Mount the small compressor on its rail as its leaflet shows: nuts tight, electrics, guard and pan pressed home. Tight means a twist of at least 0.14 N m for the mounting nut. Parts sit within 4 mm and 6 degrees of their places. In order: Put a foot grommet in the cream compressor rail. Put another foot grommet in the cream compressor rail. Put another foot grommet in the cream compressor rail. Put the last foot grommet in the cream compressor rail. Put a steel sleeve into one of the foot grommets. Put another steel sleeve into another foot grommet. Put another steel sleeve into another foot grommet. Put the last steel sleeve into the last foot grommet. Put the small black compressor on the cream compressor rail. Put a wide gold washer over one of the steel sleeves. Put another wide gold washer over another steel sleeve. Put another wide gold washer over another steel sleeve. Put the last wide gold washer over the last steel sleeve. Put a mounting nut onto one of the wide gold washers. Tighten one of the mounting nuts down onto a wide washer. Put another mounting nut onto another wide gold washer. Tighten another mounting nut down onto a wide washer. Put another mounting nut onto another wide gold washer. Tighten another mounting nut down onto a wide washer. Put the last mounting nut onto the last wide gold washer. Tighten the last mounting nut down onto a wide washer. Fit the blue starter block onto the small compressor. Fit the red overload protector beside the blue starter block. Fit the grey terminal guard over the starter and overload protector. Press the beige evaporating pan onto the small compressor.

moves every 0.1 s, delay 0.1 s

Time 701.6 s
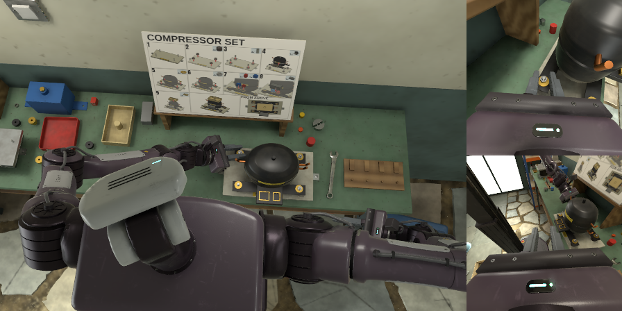C571 R565768294411540523525500597024e602659257 L507816363579553531537499407021e395735319

L498499501500483500500
L499499500500483500500
L499499500501484500500
L499500499501486500500
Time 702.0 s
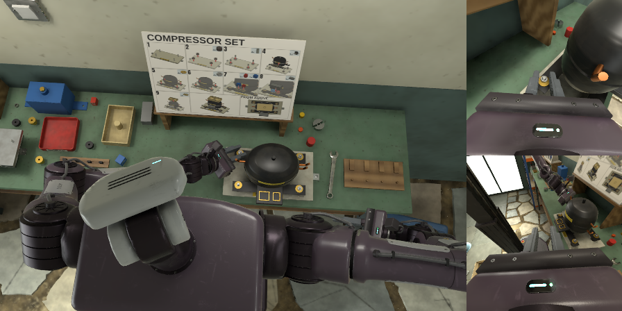C571 R565768294411540523525500597024e602659257 L506816364568553550559499420021e396740312

L498500499500489500500
L498499500500494500500
hold
hold
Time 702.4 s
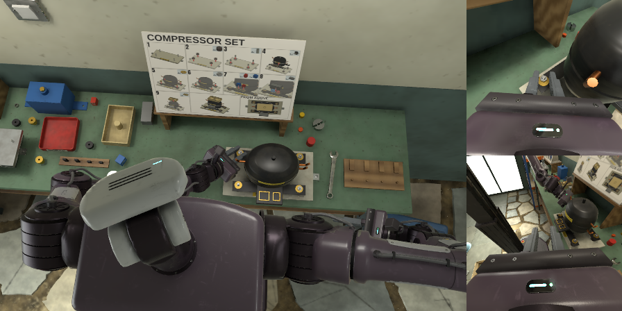C571 R565768294411540523525500597024e602659257 L506816364561553559569500428021e398742310

L499499499500500500479
hold
hold
hold
hold
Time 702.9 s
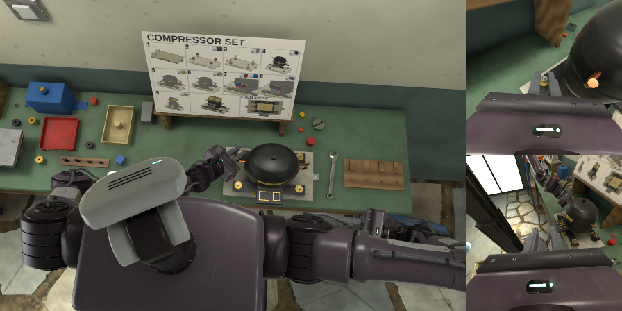C571 R565768294411540523525500597024e602659257 L506816364561553559570500428013e398742310

hold
L500500499500501499500
L500500499500505499500
L500500498500509500500
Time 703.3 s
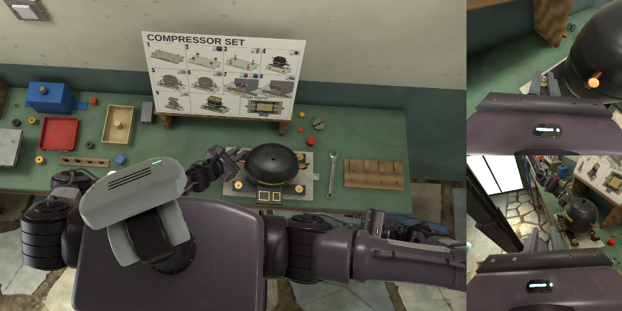C571 R565768294411540523525500597024e602659257 L506816364562553558568499427012e398742310

L500499498500513500500
L500499498500515500500
L500499498500516500500
L500499498500516500500
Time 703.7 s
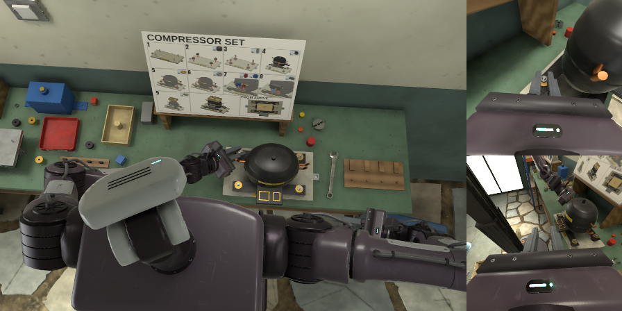C571 R565768294411540523525500597024e602659257 L506816363573553544552499414012e395738314

L500500498501516500500
L500500498501516500500
L500500498500516500500
L500500498500516500500
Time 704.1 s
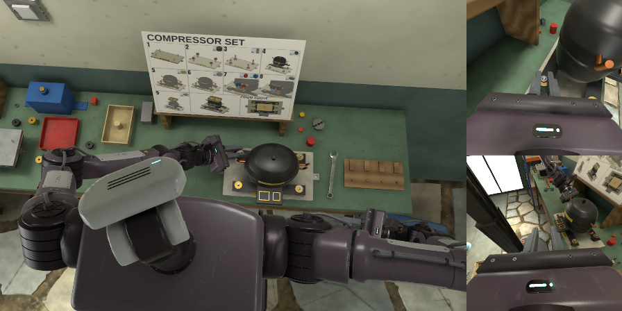C571 R565768294411540523525500597024e602659257 L507816363582553521525499403012e396732322

L500500498500516500500
L500500498500515500500
L500500498500513500500
L500499498501511500500
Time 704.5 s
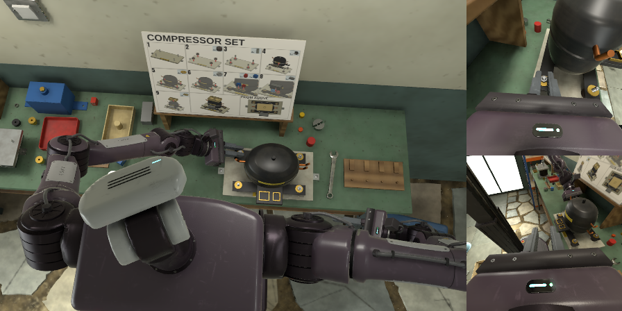C571 R565768294411540523525500597024e602659257 L507816363585552503504499400012e399728327

hold
L500499499500501500500
hold
hold
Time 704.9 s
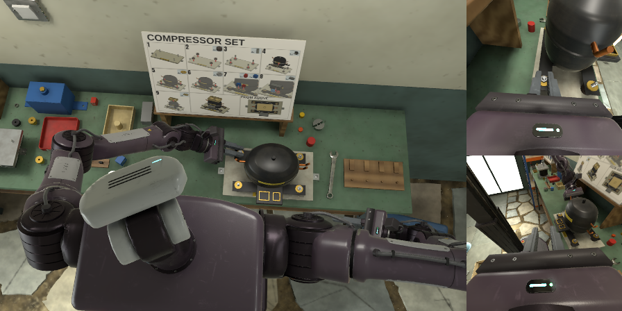C571 R565768294411540523525500597024e602659257 L507816362585553497497499400012e402727330

hold
hold
L500499499500500500515
L500499499500500500509
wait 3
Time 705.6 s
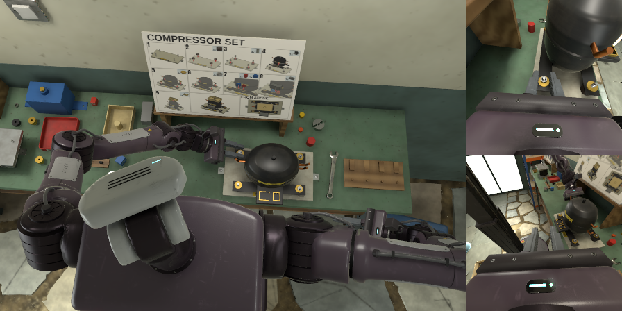C571 R565768294411540523525500597024e602659257 L507816362585553497497499400027e402727330

hold
hold
hold
L499500499500498500500
L499500500500493500500
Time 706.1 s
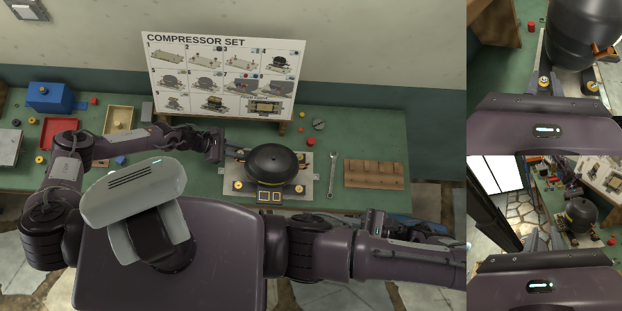C571 R565768294411540523525500597024e602659257 L507816362585553498498499400021e402727329

L499499500501489500500
L499499500501486500500
L499499499500484499500
L498499500500483499500
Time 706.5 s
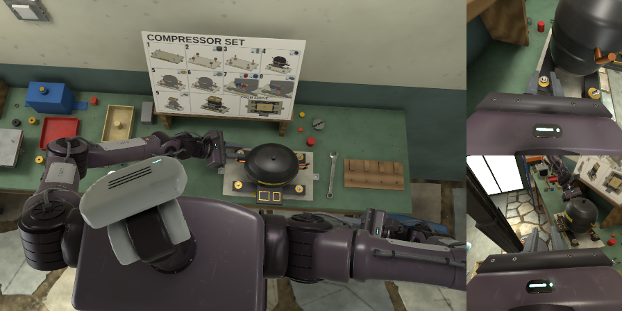C571 R565768294411540523525500597024e602659257 L507816363584553513515500401021e398729326

L498499500500483500500
L499499501500484500500
L499499500500484500500
L499499500501483500500
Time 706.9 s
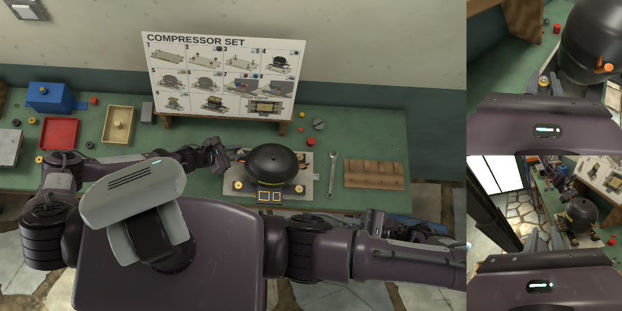C571 R565768294411540523525500597024e602659257 L507816363577553536543499410021e395735318

L499499500501483500500
L499499500500484500500
L498499499500485500500
L498500499500487500500
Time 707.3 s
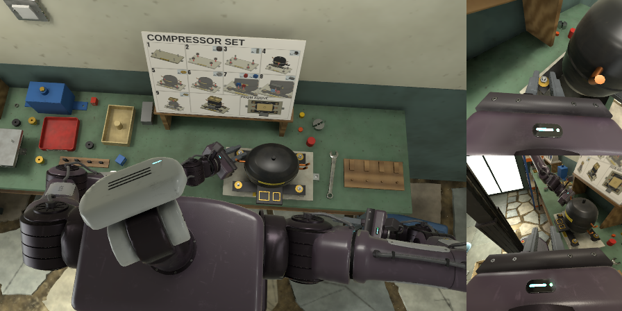C571 R565768294411540523525500597024e602659257 L506816364567553552561499421021e396739313

L499500500500491500500
L499499500
hold
hold
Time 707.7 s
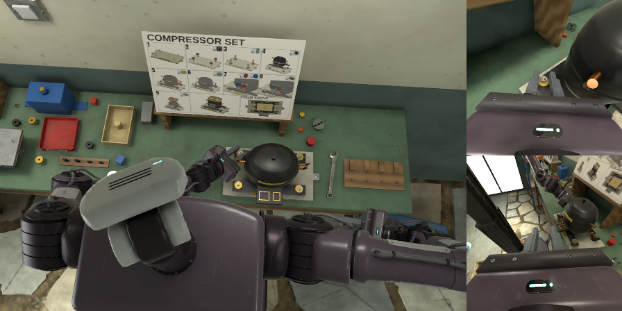C571 R565768294411540523525500597024e602659257 L506816364561553559570499428021e398742309

L498499499500500500479
hold
hold
hold
hold
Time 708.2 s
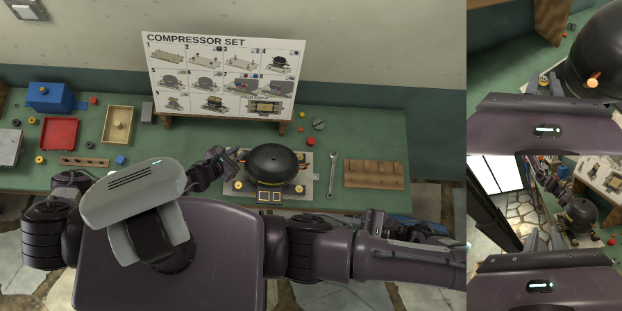C571 R565768294411540523525500597024e602659257 L506816364561553559570500428014e398742309

hold
L500500499500503499500
L500500499501507499500
L500500499501511500500
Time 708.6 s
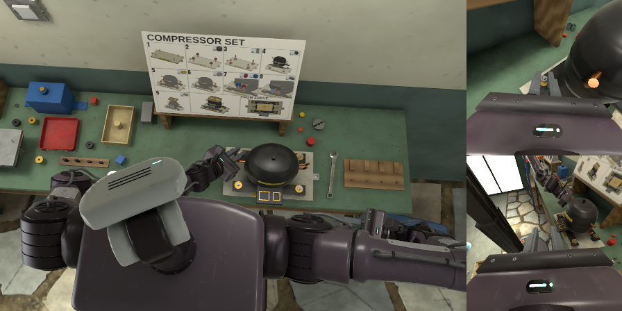C571 R565768294411540523525500597024e602659257 L506816364563553557567499426012e397741310

L500500498500514500500
L500500498500516500500
L500500498500516500500
L500500498500516500500
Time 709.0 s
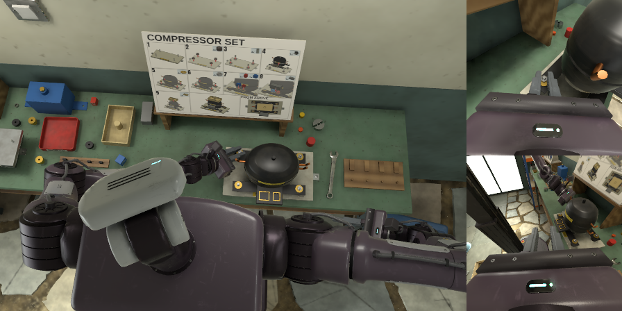C571 R565768294411540523525500597024e602659257 L506816363575552541549499413012e395736316

L501500498500516501500
L501500498500516501500
L501500498501516500500
L501500498501516500500
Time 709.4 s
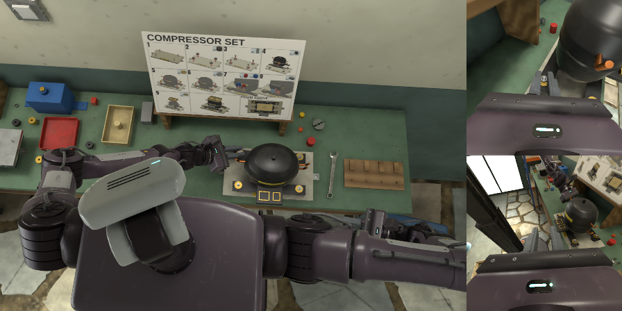C571 R565768294411540523525500597024e602659257 L507816363582553524528499404012e395732322

L500500498500516500500
L500500498500515500500
L500499498500512500500
L500499499500508500500
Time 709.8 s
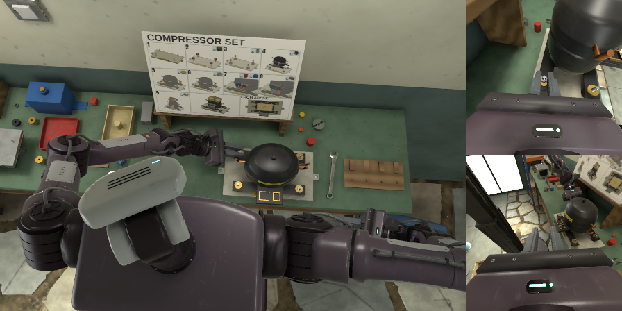C571 R565768294411540523525500597024e602659257 L507816363585553501501499400012e401727329

hold
hold
hold
hold
